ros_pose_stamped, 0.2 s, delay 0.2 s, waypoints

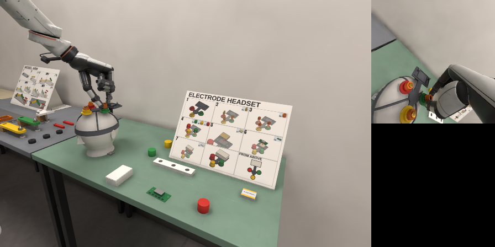R 646 120 985, 0 -33 -94, 99 -14 5, 5, tips 22 47 177, 23 82 179, 9 64 89, -14 61 79, -31 59 72. Base. Camera 81 -528 1210, 84 42 -36, 46 -89 4
pose: {position: {x: 0.6463, y: 0.1201, z: 0.9852}, orientation: {x: 0.748, y: 0.642, z: -0.109, w: 0.126}}
gripper: {position: 0.0050}
thumb: {thumb_x: 0.0218, thumb_y: 0.0467, thumb_z: 0.1765}
index: {index_x: 0.0229, index_y: 0.0821, index_z: 0.1786}
middle: {middle_x: 0.0094, middle_y: 0.0639, middle_z: 0.0890}
ring: {ring_x: -0.0142, ring_y: 0.0605, ring_z: 0.0792}
little: {little_x: -0.0309, little_y: 0.0594, little_z: 0.0717}
base: {forward: 0.0000, left: 0.0000, turn_left: 0.000}

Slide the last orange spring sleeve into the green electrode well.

pose: {position: {x: 0.6445, y: 0.1192, z: 0.9832}, orientation: {x: 0.747, y: 0.637, z: -0.129, w: 0.142}}
gripper: {position: 0.0000}
thumb: {thumb_x: 0.0229, thumb_y: 0.0575, thumb_z: 0.1736}
index: {index_x: 0.0244, index_y: 0.0717, index_z: 0.1752}
middle: {middle_x: 0.0093, middle_y: 0.0640, middle_z: 0.0891}
ring: {ring_x: -0.0147, ring_y: 0.0603, ring_z: 0.0795}
little: {little_x: -0.0296, little_y: 0.0584, little_z: 0.0736}
base: {forward: -0.0005, left: 0.0001, turn_left: 0.000}
